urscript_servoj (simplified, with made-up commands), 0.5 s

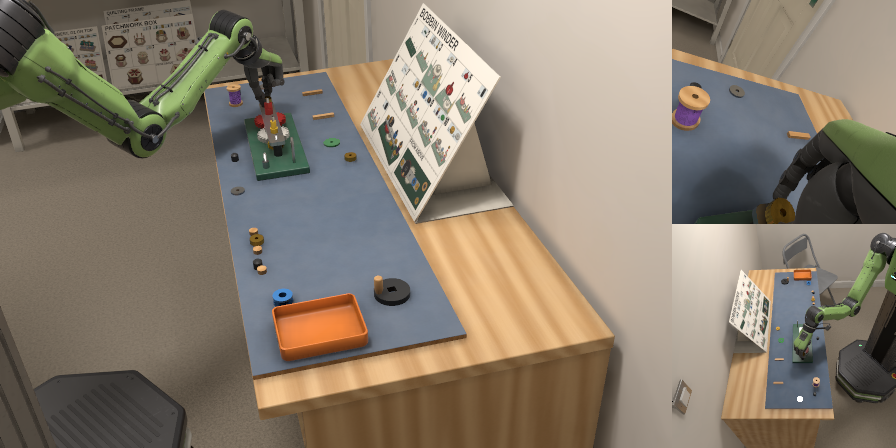R joints 34 -9 85 -83 -14, 643 -68 78, 1 -2 -100, 96 28 0, 7, tips 10 33 124, 20 65 125, 6 45 72, -10 42 63. Torso joints 700. Base. Camera -373 -1304 780, 58 60 -55, 68 -73 -6
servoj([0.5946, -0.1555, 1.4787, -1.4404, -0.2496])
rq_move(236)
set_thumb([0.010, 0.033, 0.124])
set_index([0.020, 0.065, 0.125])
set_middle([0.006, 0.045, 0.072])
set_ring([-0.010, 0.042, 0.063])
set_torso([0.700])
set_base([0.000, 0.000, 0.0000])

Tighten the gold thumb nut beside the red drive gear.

servoj([0.5947, -0.1545, 1.4787, -1.4411, -0.2491])
rq_move(212)
set_thumb([0.015, 0.026, 0.124])
set_index([0.015, 0.071, 0.125])
set_base([0.000, 0.000, -0.0004])
